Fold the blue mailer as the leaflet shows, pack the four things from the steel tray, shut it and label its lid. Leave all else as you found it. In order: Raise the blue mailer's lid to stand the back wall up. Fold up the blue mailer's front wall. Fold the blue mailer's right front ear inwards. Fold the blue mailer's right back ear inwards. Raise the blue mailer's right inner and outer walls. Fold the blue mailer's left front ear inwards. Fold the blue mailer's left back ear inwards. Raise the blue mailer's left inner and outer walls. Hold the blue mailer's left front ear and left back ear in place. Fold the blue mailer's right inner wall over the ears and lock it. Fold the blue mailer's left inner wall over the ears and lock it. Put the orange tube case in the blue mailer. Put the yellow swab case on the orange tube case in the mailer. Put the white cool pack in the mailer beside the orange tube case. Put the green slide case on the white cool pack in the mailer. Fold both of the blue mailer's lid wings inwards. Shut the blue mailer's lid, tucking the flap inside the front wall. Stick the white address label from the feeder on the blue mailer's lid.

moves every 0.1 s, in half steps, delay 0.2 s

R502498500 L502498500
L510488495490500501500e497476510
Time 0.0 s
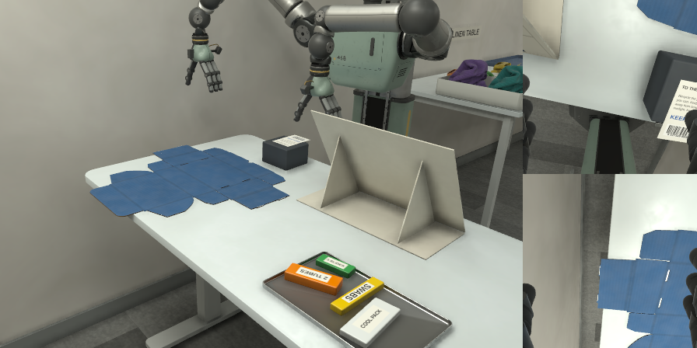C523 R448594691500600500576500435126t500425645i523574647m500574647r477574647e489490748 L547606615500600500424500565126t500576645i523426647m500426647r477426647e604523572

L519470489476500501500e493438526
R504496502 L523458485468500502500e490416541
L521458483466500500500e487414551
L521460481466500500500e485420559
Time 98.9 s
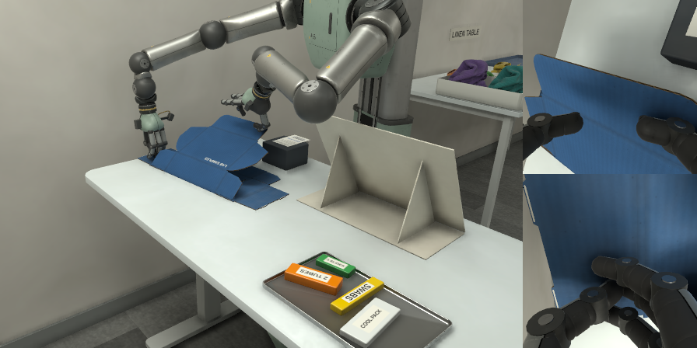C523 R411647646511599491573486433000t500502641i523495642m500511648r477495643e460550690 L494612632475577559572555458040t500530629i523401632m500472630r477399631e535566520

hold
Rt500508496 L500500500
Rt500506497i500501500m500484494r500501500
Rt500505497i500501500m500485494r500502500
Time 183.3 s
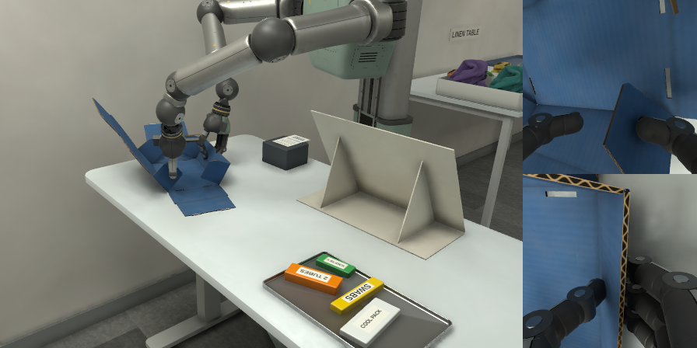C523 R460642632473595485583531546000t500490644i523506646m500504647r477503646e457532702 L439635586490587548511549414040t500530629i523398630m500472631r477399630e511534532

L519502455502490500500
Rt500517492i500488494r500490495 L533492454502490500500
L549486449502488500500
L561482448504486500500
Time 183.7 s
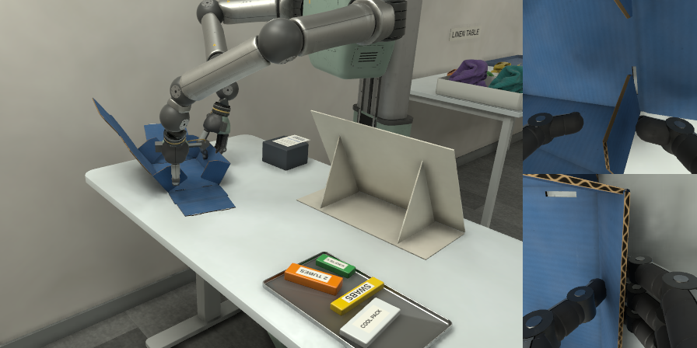C523 R460642632474595485583531546000t500490644i523506646m500504647r477503646e457532702 L441635577487586549516550415040t500529629i523398630m500472631r477399630e516533525

R500500500 L563480450504484500500
R500498500500500498500 L560482455502486498500
R498494500498500496500 L560496455502486498500e558492457
R498490500498500494500 L560510457502486500500
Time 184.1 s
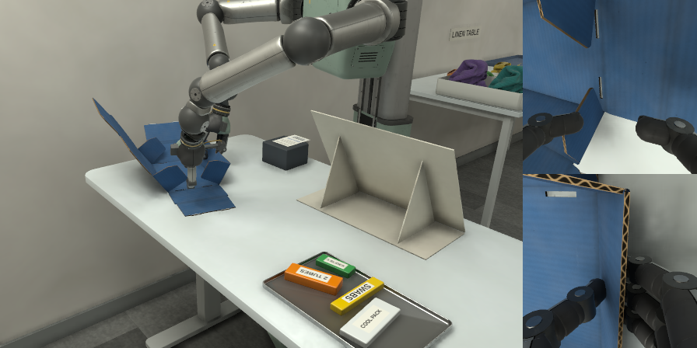C523 R460642632473595485583531546000t500489644i523506646m500504647r477503646e457532703 L452633567483585549524552418040t500529629i523398630m500472631r477399630e530531511

R498486502498500494500 L560518461504488500500
R498486504496500494500 L560522461504488500500
R500490504496500494500 L552528467502490500500
R500492502498500494500 L541530474500492500500
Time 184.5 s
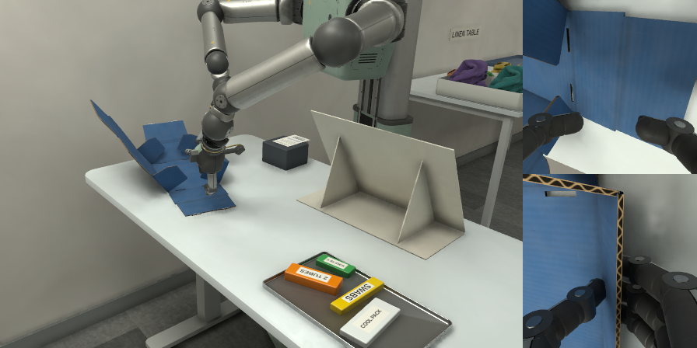C523 R459640632477596483585528545000t500489645i523506646m500504647r477503646e458531705 L466633556477584548534553423040t500529629i523398630m500472631r477399630e544531501

R500492500 L525538487
R498494500498500498500 L510538499
L504526502
Ri500490495r500489494 L502506502500500500500
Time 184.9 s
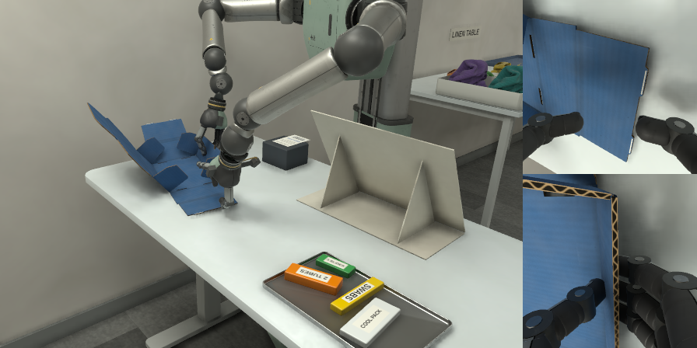C523 R459639632480596482586526545000t500489645i523505645m500504647r477504647e458530708 L475641550474584548538554425040t500529629i523398630m500472631r477399630e553534498

R502498502
hold
hold
hold
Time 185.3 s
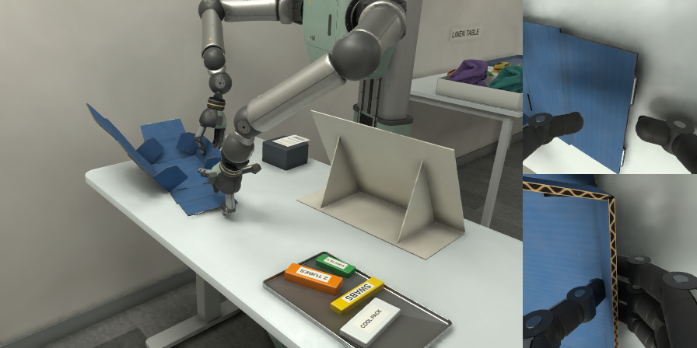C523 R458639632481596481586526544000t500489645i523505645m500504647r477504647e458530708 L475644550475584548538554425040t500529629i523398630m500472631r477399630e552536498

R502498504 L500498504
R504498504 Le490496505
L500498504
Ri500491496r500488494
hold
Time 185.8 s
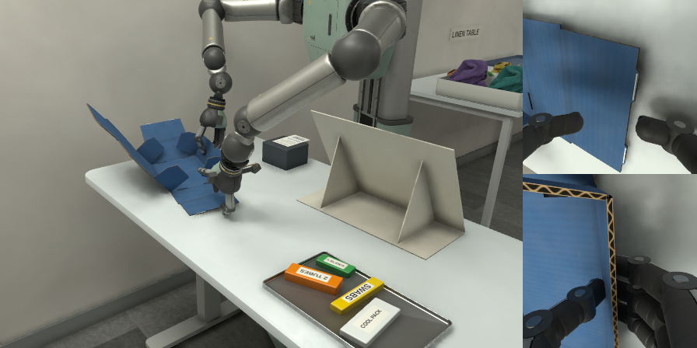C523 R459638633481596481586526544000t500489645i523505645m500504647r477504647e458530709 L475644550475584548538554425040t500529629i523398630m500472631r477399630e552536499

hold
R500492502502500496500 L506498504500498500500
R498486500502500494500 L510498507
R496484498504500492500 L513498509500498500500
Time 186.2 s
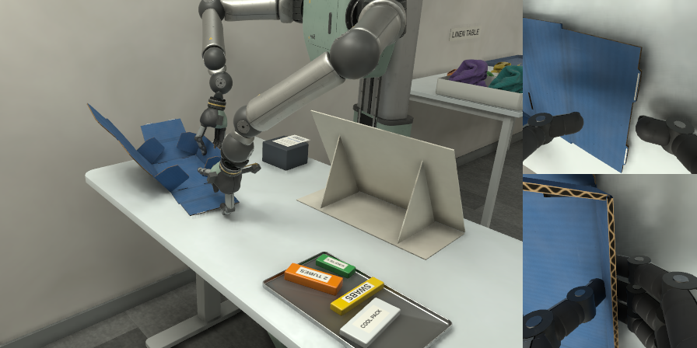C523 R459638633481596481586526544000t500489645i523505645m500504647r477504647e458530709 L475644551475584548538554425040t500529629i523398630m500472631r477399630e551536499

R496482498505500490500 L513498509500498500500
R496478496505500488500 L513500509500498500500
R494478496505500488500 L513500509500496500500
R494480496505500490500 L513498509
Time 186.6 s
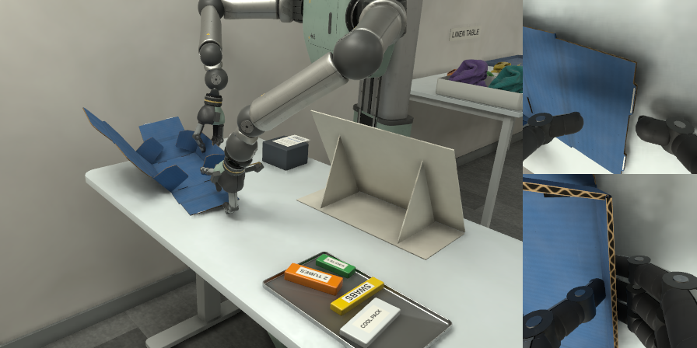C523 R458635632487598484587519545000t500489645i523505645m500504647r477504647e458527707 L477644552474584548540554426040t500529629i523398630m500472631r477399630e553536498

R496484498503500490500 L512498507
R496490500502500494500 L513498509500498500500
L513500509
R500498500500500498500
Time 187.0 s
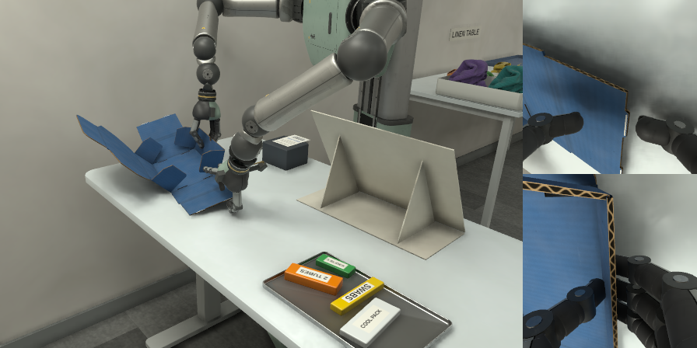C523 R457631631495599488588510546000t500489645i523505645m500504647r477504647e457524705 L480644554473584547541554427040t500529629i523398630m500472631r477399630e555536497

hold
hold
Ri500492497r500487494
L500498504
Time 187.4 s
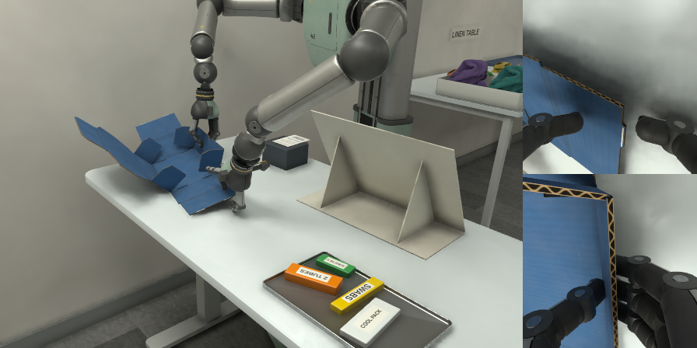C523 R456631631497599489589508546000t500489645i523505645m500504647r477504647e457524704 L481644555473584547542554427040t500529629i523398630m500472631r477399630e556536497

L498498508
L495500514
L493500518
L493498520
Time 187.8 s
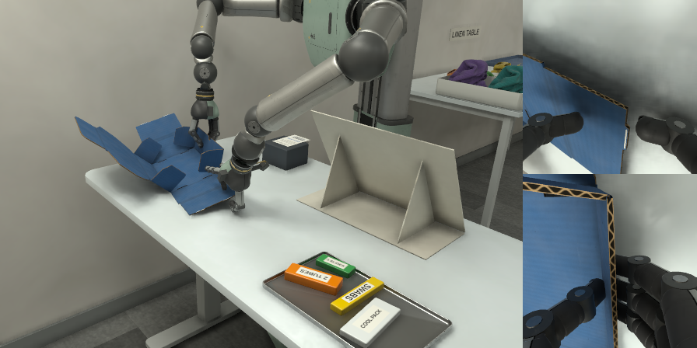C523 R456631631497599489589508546000t500489645i523505645m500504647r477504647e457524704 L481644556473584547542554427040t500529629i523398630m500472631r477399630e556537497

L495498520
L495500518500500502500
L495498516
R502500502 L495498516
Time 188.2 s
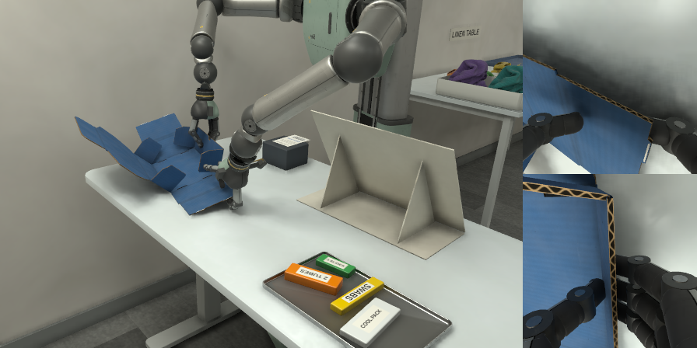C523 R456631631497599489589508546000t500489645i523505645m500504647r477504647e457524704 L479645559473584547542554427040t500529629i523398630m500472631r477399630e553537498

R504506502498500504500 L497498512
R508512504494500508500 L498498504
R510516505495500510500
R510516507495500510500 L502496502502500500500
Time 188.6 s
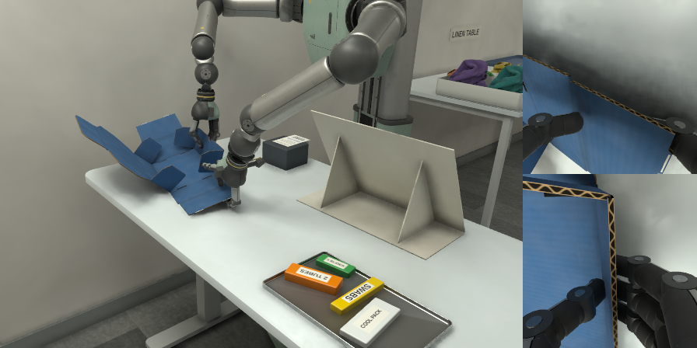C523 R456632631495599488588510546000t500489645i523505645m500504647r477504647e457524704 L478645562472584547541555427040t500529629i523398630m500472631r477399630e551538499

R510514507495500510500 L500496502
R508514506495500510500 L500498502
R508516504497500510500 L500498504500500502500
R508516502499500512500 L500498504
